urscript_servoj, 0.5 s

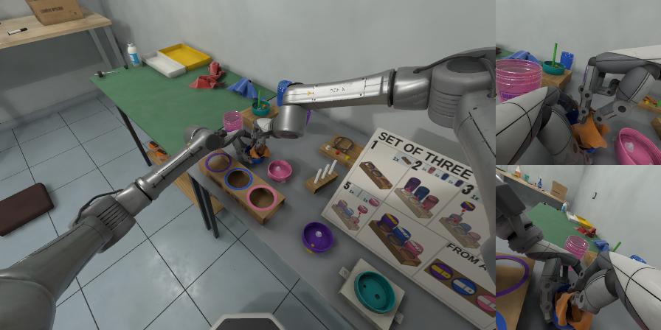R joints 86 42 -98 84 -126 32 -106, 706 -31 68, 6 20 -98, 95 28 12, 0, tips 17 41 134, 27 52 135, 5 50 134, -11 46 60. L joints 41 23 -39 82 67 -45 34, 709 -29 27, -23 -72 -65, -95 31 0, 77, tips 11 -5 134, 26 -98 136, 7 -98 135, -11 -46 60. Torso joints 730. Base. Camera 136 0 606, 66 0 -75, 0 -100 0
servoj([1.5023, 0.7292, -1.7045, 1.4747, -2.1943, 0.5551, -1.8585]) # right
rq_move(255) # right
set_thumb([0.017, 0.041, 0.134]) # right
set_index([0.027, 0.052, 0.135]) # right
set_middle([0.005, 0.050, 0.134]) # right
set_ring([-0.011, 0.046, 0.060]) # right
servoj([0.7190, 0.3927, -0.6782, 1.4239, 1.1689, -0.7767, 0.6010]) # left
rq_move(65) # left
set_thumb([0.011, -0.005, 0.134]) # left
set_index([0.026, -0.098, 0.136]) # left
set_middle([0.007, -0.098, 0.135]) # left
set_ring([-0.011, -0.046, 0.060]) # left
set_torso([0.730])
set_base([0.000, 0.000, 0.0000])

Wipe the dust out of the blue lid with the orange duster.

servoj([1.5789, 0.9259, -1.7740, 1.5433, -1.9654, 0.4624, -2.0789]) # right
set_thumb([0.020, 0.065, 0.125]) # right
set_index([0.021, 0.040, 0.130]) # right
set_middle([0.006, 0.040, 0.129]) # right
servoj([0.7188, 0.3927, -0.6786, 1.4212, 1.1699, -0.7765, 0.5987]) # left
rq_move(102) # left
set_thumb([0.013, -0.032, 0.132]) # left
set_index([0.025, -0.085, 0.136]) # left
set_middle([0.007, -0.085, 0.134]) # left
set_base([0.000, 0.000, 0.0003])
